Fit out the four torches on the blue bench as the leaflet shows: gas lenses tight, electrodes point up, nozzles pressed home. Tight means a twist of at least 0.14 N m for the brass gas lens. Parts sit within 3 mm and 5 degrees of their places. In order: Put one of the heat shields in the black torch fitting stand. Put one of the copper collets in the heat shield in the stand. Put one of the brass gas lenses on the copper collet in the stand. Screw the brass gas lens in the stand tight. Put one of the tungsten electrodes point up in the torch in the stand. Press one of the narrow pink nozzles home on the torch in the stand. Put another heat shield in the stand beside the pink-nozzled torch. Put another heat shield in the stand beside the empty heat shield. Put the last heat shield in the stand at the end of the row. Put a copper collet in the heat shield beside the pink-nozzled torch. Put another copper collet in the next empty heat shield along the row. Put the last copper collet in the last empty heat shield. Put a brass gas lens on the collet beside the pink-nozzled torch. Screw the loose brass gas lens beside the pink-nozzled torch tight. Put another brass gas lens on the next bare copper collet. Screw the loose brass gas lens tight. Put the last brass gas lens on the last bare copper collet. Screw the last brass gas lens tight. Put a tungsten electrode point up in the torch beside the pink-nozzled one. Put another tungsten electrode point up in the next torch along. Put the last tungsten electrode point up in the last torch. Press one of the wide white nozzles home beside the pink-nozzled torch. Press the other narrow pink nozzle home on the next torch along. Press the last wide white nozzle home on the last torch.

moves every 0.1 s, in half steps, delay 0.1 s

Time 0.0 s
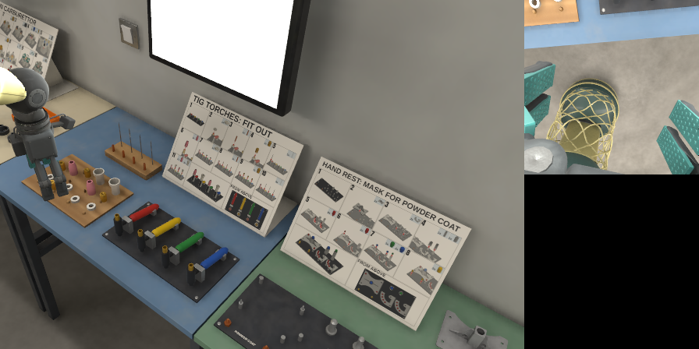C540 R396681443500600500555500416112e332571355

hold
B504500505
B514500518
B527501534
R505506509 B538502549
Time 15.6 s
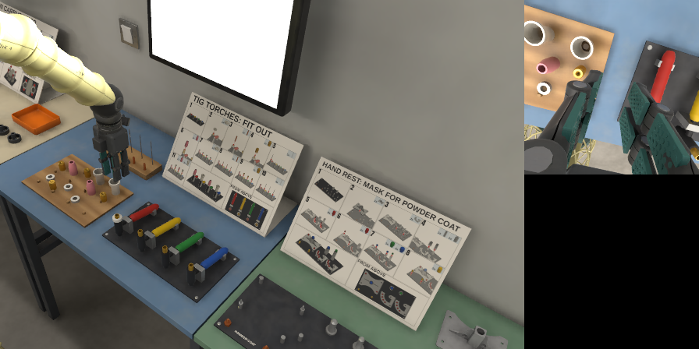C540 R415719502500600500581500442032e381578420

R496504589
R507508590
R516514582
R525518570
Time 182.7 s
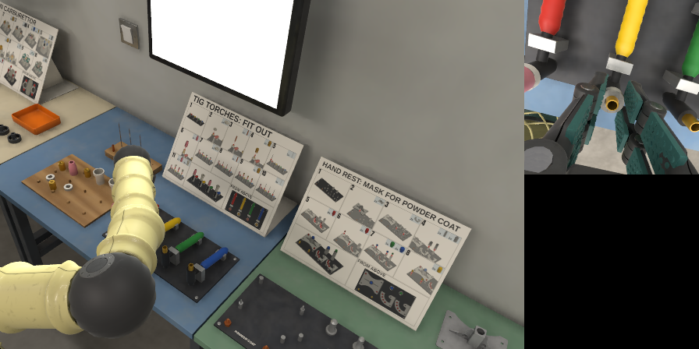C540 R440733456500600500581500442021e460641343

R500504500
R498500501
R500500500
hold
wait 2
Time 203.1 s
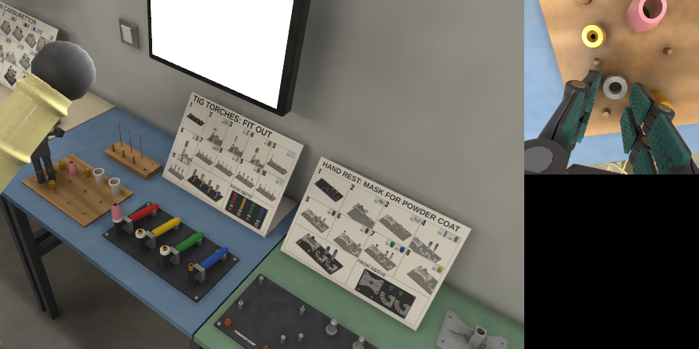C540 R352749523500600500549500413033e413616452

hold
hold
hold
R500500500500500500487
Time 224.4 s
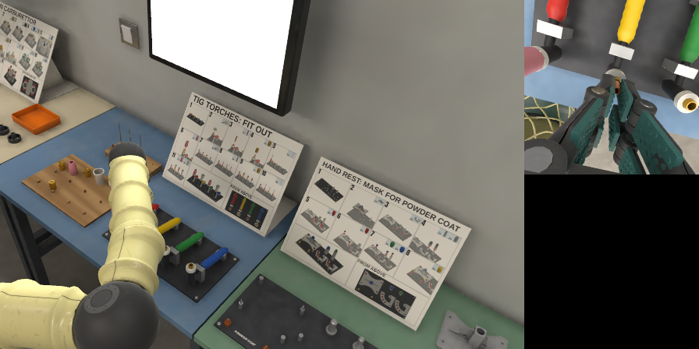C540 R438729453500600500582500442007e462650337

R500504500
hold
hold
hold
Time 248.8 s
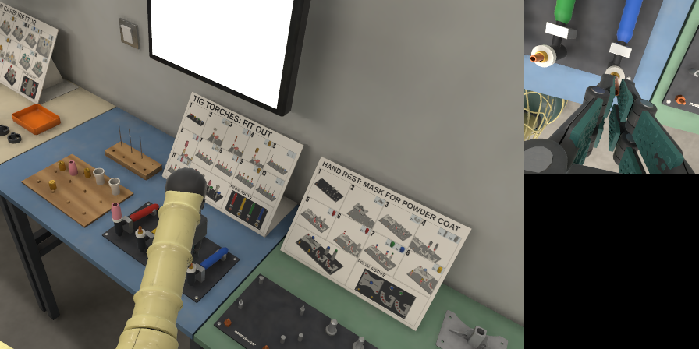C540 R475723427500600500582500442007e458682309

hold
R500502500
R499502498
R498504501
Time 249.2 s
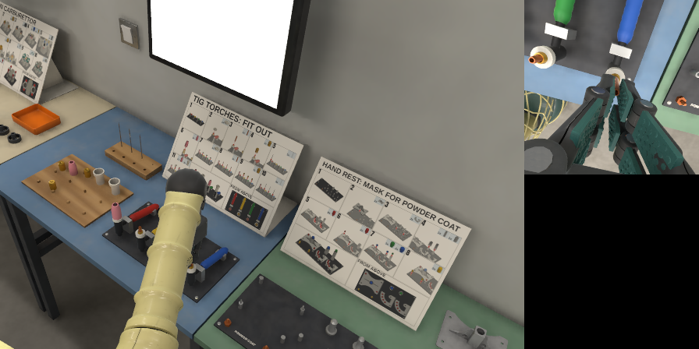C540 R475724427500600500582500442007e458683309

R498504501
R498504501
R498504501
R498504501
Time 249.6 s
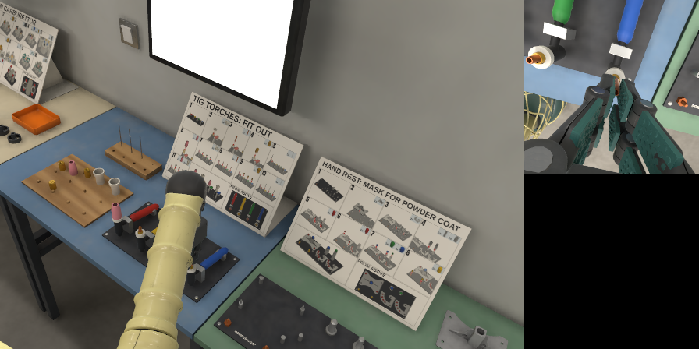C540 R475725427500600500582500442007e458683309

R498502501
R498502501
R498504501
R500504500
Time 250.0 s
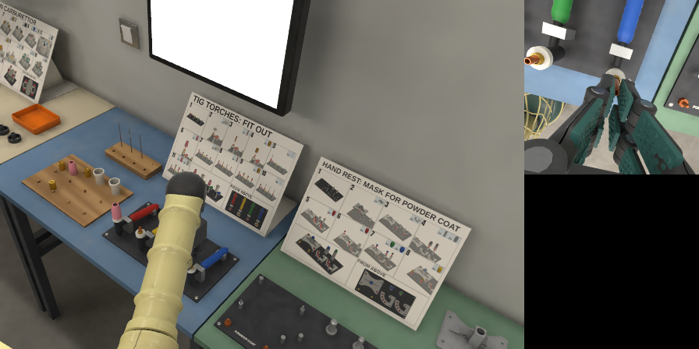C540 R475726427500600500582500442007e458683309

R500504500
hold
R498504501
R498504501
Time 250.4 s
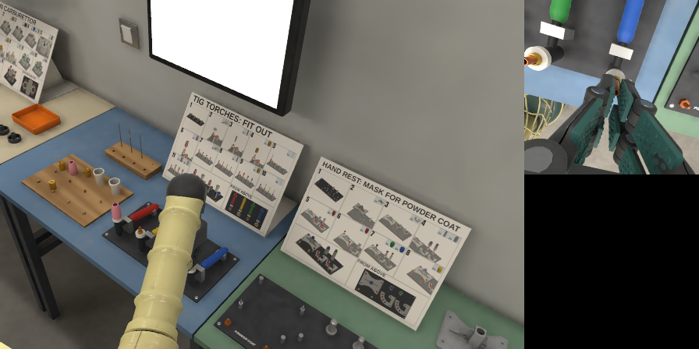C540 R475727427500600500582500442007e458684309

R500504500
R500502500
R498504501
R498504501
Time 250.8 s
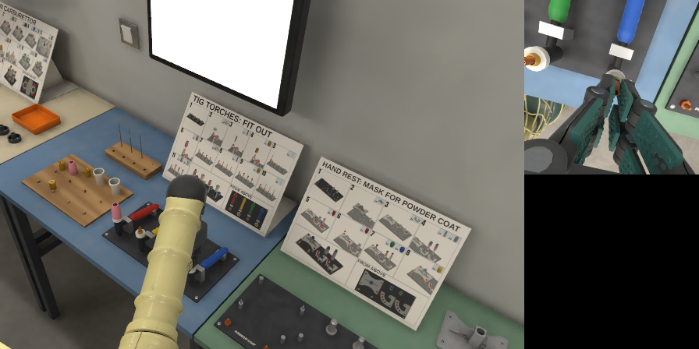C540 R475728427500600500582501442007e458684309

R498504501
R498502501
R498502501
R498504501
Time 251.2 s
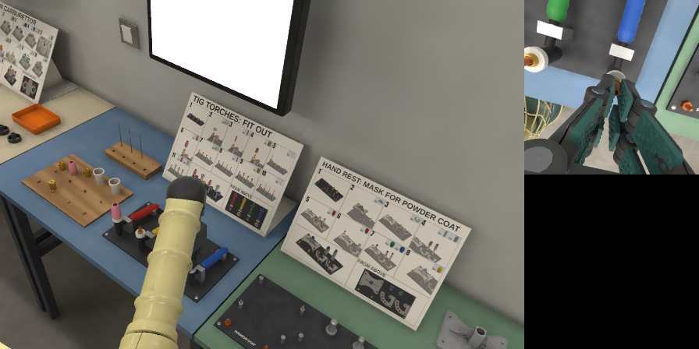C540 R475729427500600500582500442007e458684309

R500504500
R500502500
hold
hold
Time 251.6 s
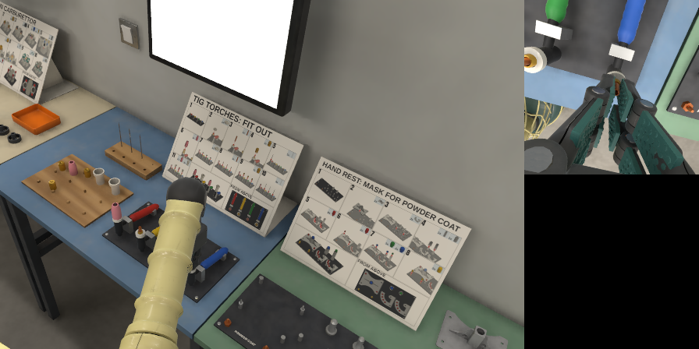C540 R475730427500600500582500442007e458685309

R498500501500500500520
hold
hold
hold
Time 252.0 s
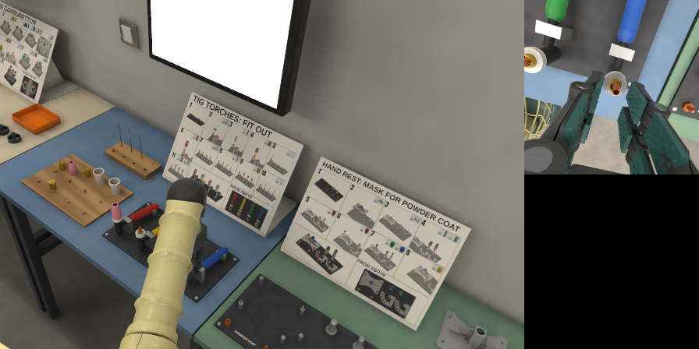C540 R475730427500600500582501442027e458685309

hold
hold
R500486500
R498470501
R498454501
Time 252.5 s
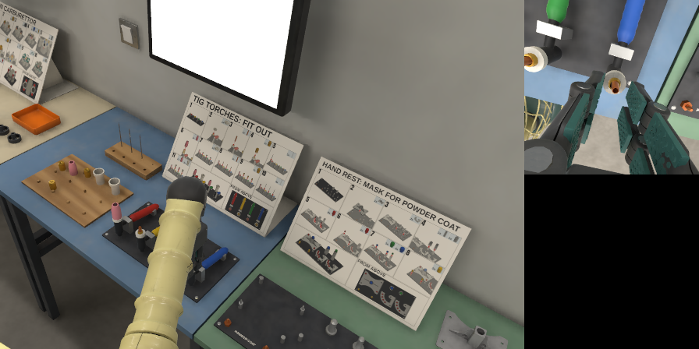C540 R475728427500600500582501442027e458684309

R496444501
R483438511e504470516
R468438523
R449460539
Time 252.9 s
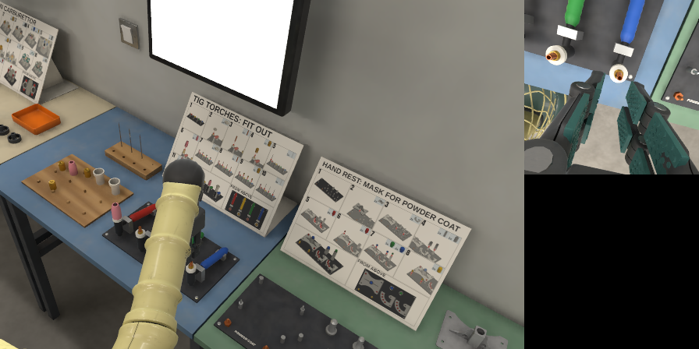C540 R473716429500600501582501442027e459680310

R434484551
R427498556e511440545
R427500556
R427502554
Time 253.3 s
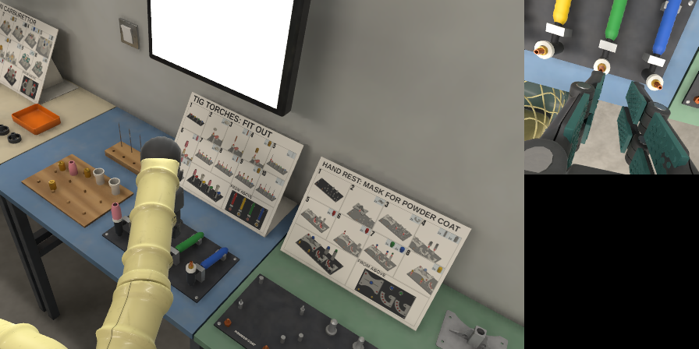C540 R459712440500600500582500442027e460667318

R427502554500500500505
R425500555e504442561
R425500557
R425500555501500502497
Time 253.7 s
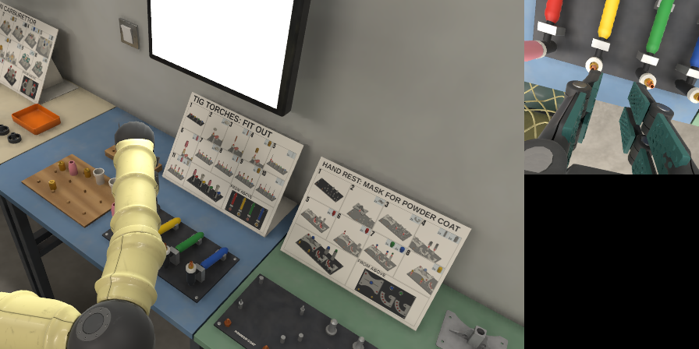C540 R443712452501600499582499442032e461652331

R427500554e496448568
R425500557
R427500556503500501500
R427500556e493452576
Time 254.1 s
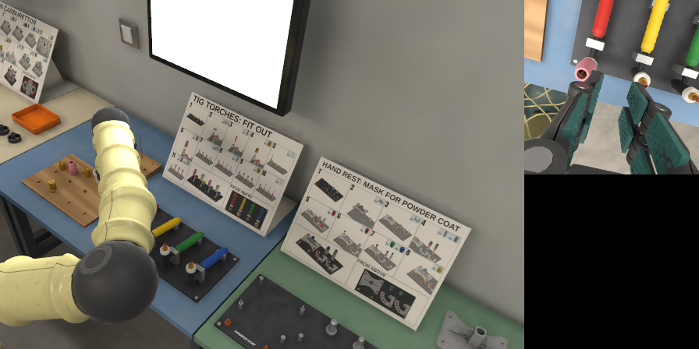C540 R427712464501600499581499442029e460640348

R427500554
R427502556501500502504e487460582
R427504556
R431510554501500502497
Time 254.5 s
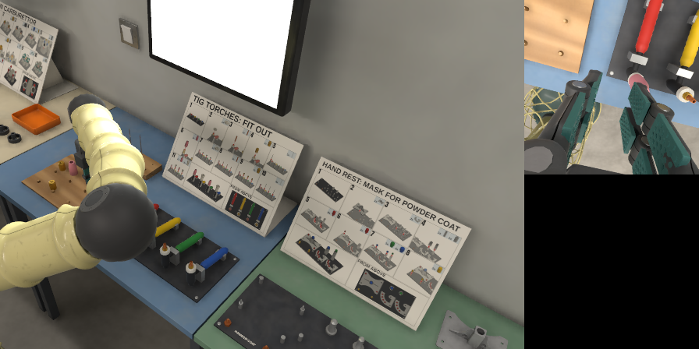C540 R411712476501600499581499442033e457629366

R430516553e481474584
R428520553
R429522555e476480588
R429520555
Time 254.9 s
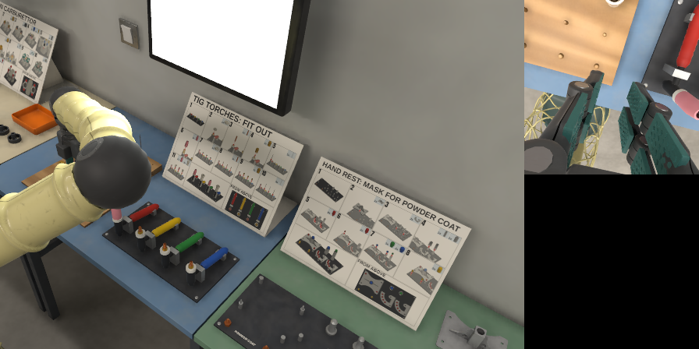C540 R396716487500600499581499442029e452621386

R429520555e470486589
R431522554
R430522553e467494586
R428522553
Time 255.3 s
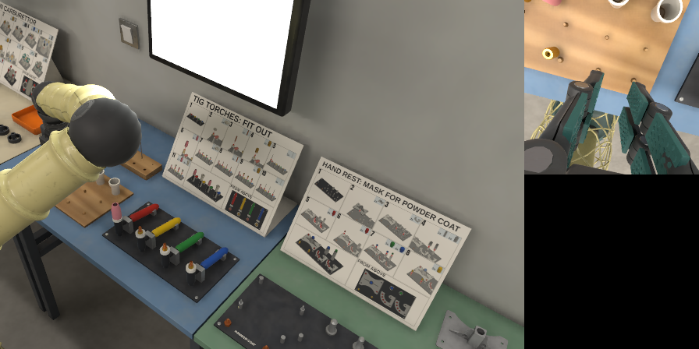C540 R380721499500600499581499442029e445617406

R428522553e460498584
R432524552
R439530547e462506575
R457540534
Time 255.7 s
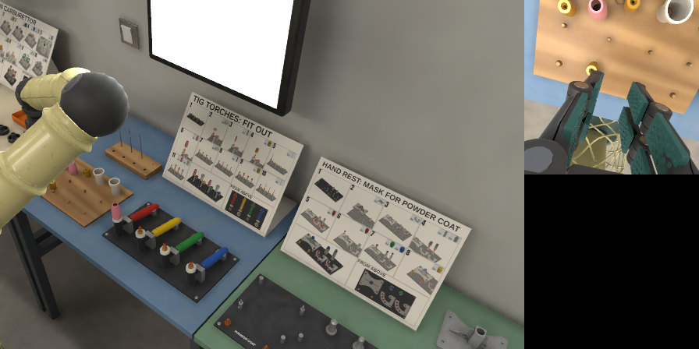C540 R365726510500600499581499442029e435616425

R477550519e489520543
R492550507
R499544503
R501532502
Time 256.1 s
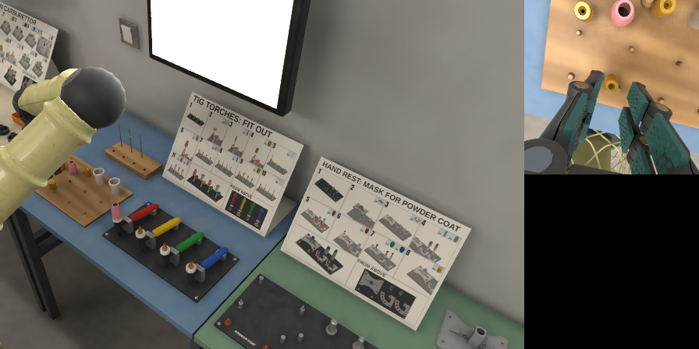C540 R361736514500600499581499442029e431620436

R500522500e504512509
R499512498
hold
hold
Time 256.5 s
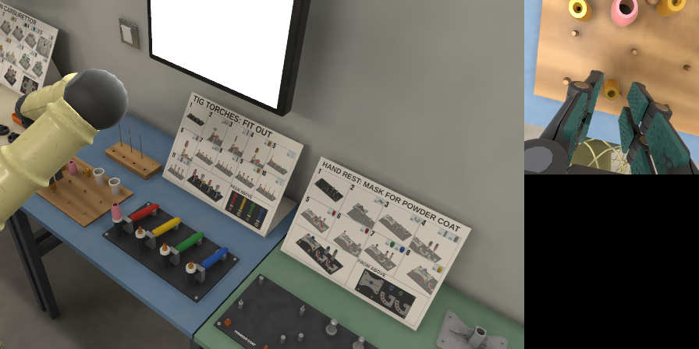C540 R361740514500600499581500442029e431622438

R498498501
hold
R500510500
R500520500500500500503
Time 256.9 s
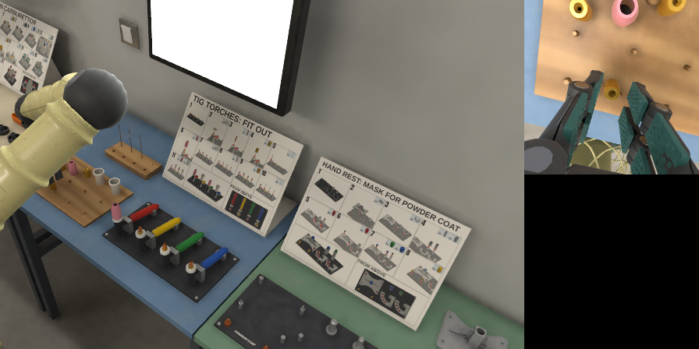C540 R360740514500600500581500442029e431622438

R497528499
R499530498e501514515
R499526498500500500496
R500518500
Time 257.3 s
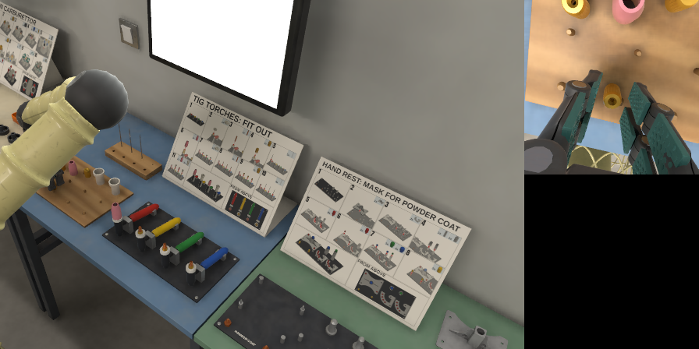C540 R360747514500600499581500442032e431624441

R500508500
hold
R500500500502500499481
hold
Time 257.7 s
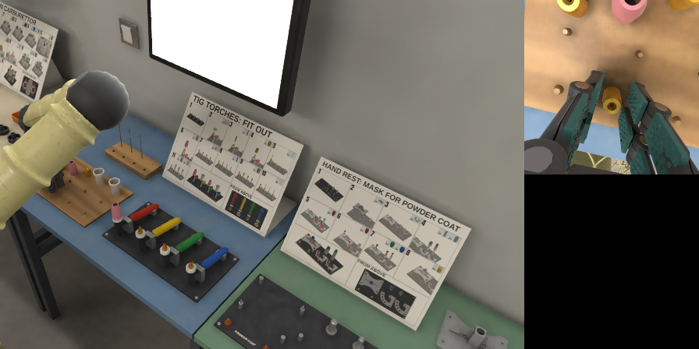C540 R360748514500600500581500442025e431625442

hold
hold
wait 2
R500486500500500500490
R500470500e503492486
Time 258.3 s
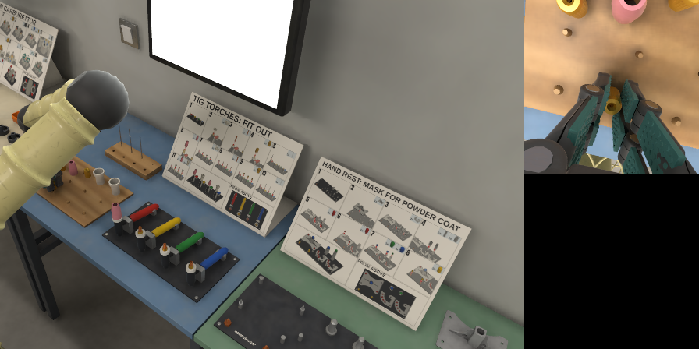C540 R360748514500600500581500442014e431625442

R500454500
R501442497e504480473
R515432488
R531430475e522476436
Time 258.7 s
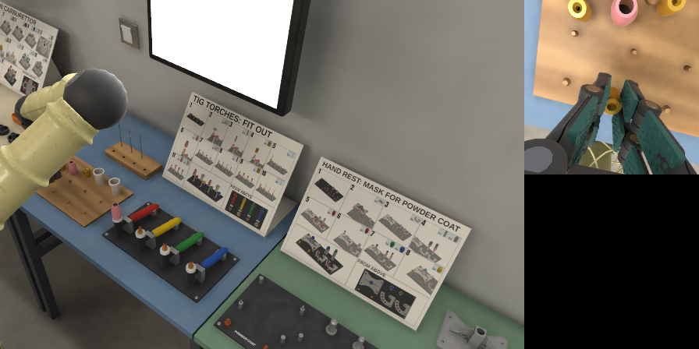C540 R361739514500600500581500442014e432621437

R550438463
R564452456e540494416
R569458452
R570460449e541502411
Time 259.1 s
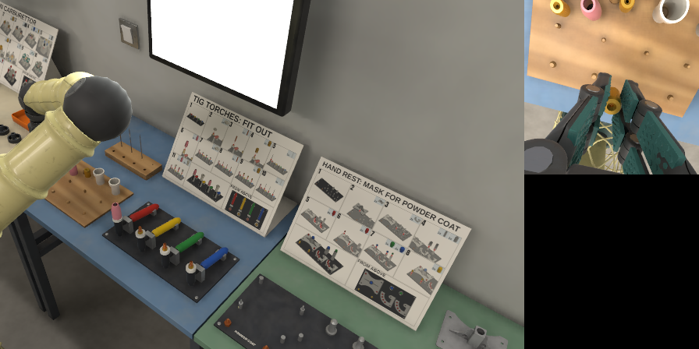C540 R371725507500600501581501442014e438617420

R568460448
R568462448497500499500e534506410
R569460450
R569462452e528514410
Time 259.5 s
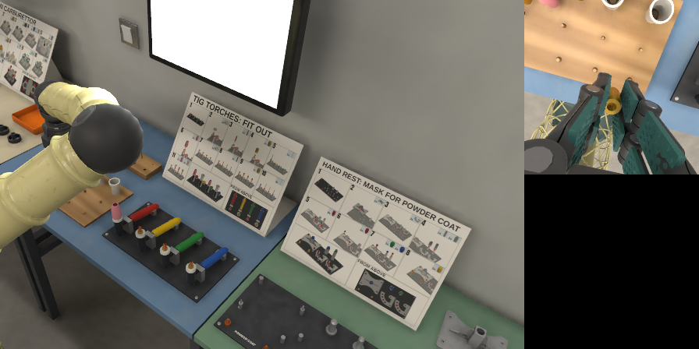C540 R386717495500600501581501442014e447618400

R573466450
R574474448e526524411
R573484446
R575494445e525536415
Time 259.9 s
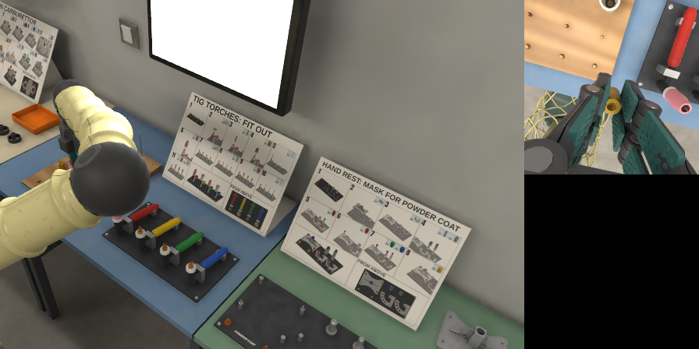C540 R402709484499600501581501442014e453622379

R578498446
R580502446e520546417
R575502445
R575502445
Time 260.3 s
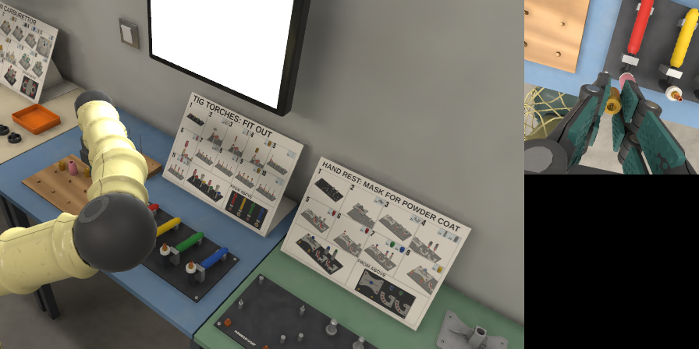C540 R419708472499600500582501442014e458631360

R574500448e512550427
R571504451
R558520461
R540536472
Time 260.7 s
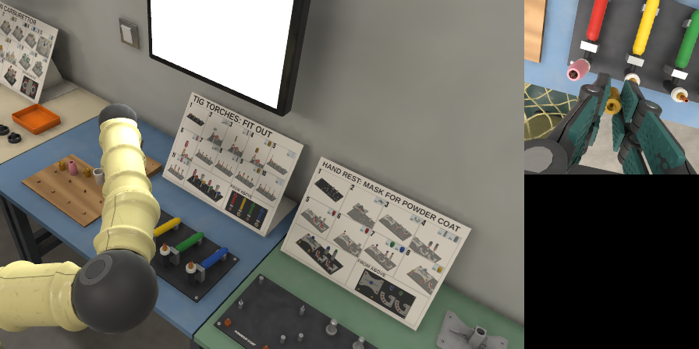C540 R435709461499600500581501442014e461642343

R518544486
R505544496
R500534500e505516502
R498522501
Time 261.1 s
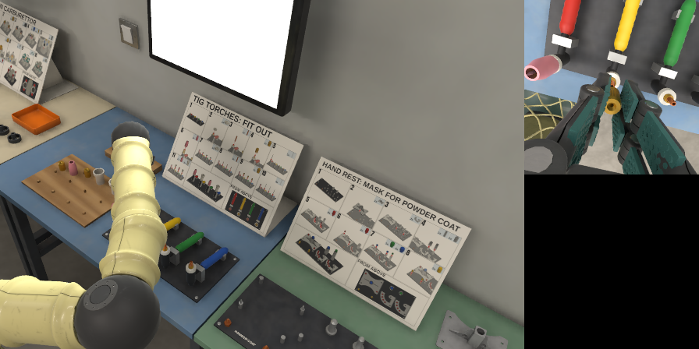C540 R440718457500600500581500442014e462648339

R498512501
R498502501
hold
hold
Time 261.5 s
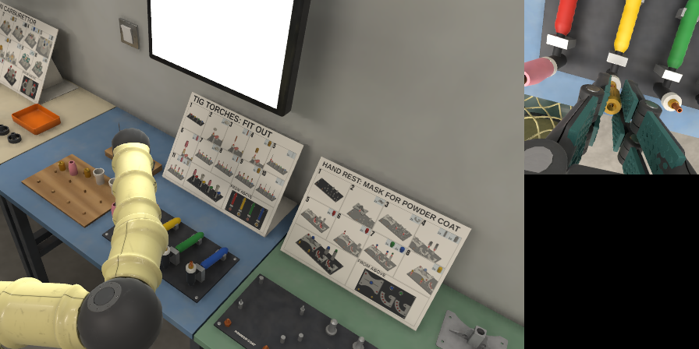C540 R440721457500600500581500442014e463650339

R500500500
R500504500
R497508499
R497508499
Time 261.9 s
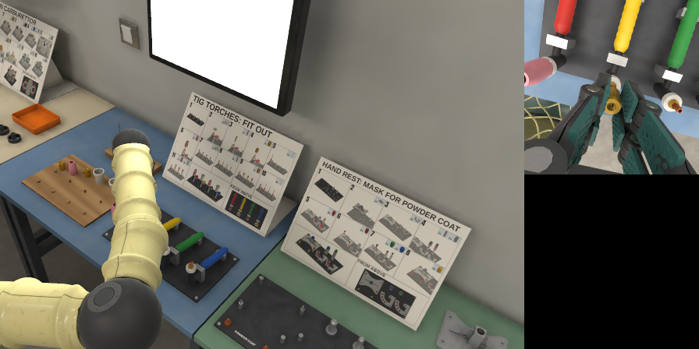C540 R440722456500600500581500442014e463650339

R499508498
R498510501
R498510501
R498508501
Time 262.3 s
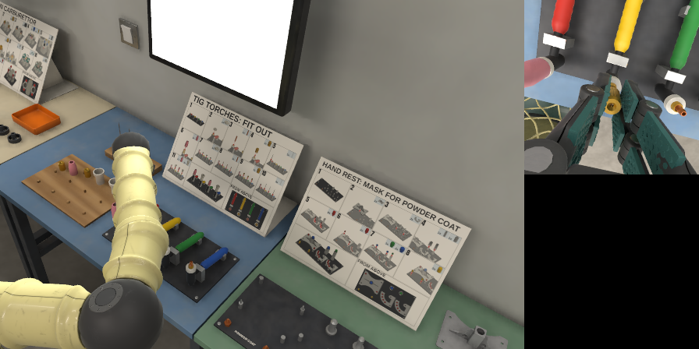C540 R440724456500600500581500442014e463651339

R498508501
R500506500
R500504500
hold
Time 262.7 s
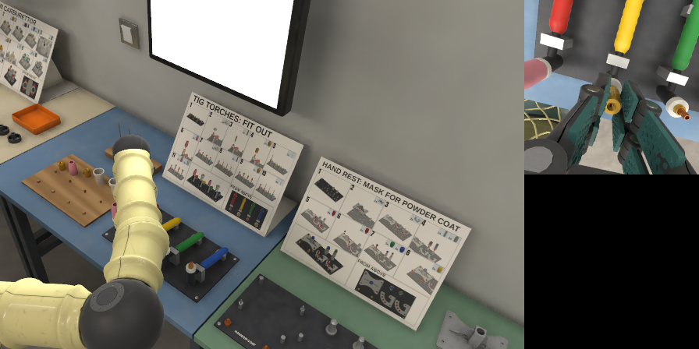C540 R440726456500600500581500442014e463651340

R497502499
hold
R500502500
R500502500
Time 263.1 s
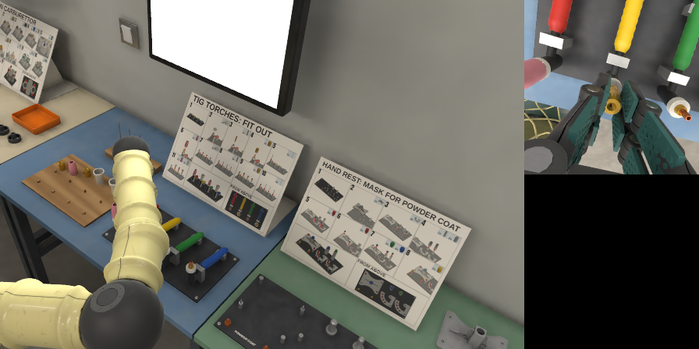C540 R440726456500600500581500442014e463651339

R498502501
R498502501
R498502501
R498502501
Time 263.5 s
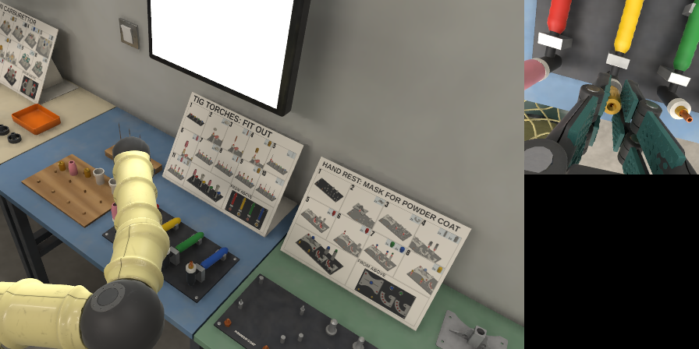C540 R440727456500600500581500442014e463651340

R498502501
R498504501
hold
R498498501
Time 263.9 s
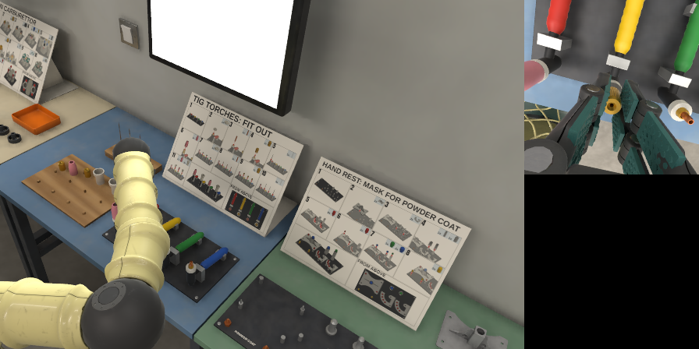C540 R440728456500600500581500442014e463651340

hold
hold
hold
hold
hold
R497498499
hold
hold
hold
hold
R498498501
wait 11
R498498501500506500500
R498498501500516500500
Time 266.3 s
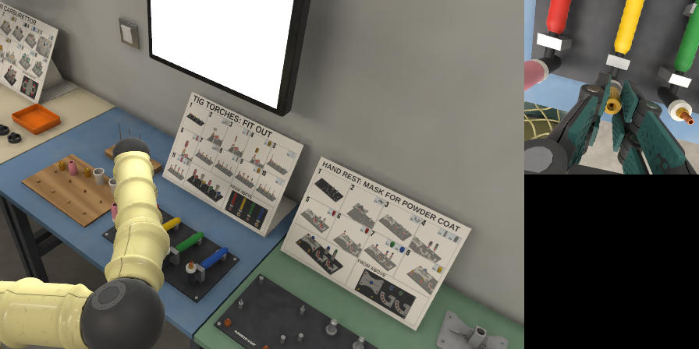C540 R440728456500600500581500442014e463651340

R498498501500526500500
R498498501500530500500
R498498501500530500500
R498498501500530500500
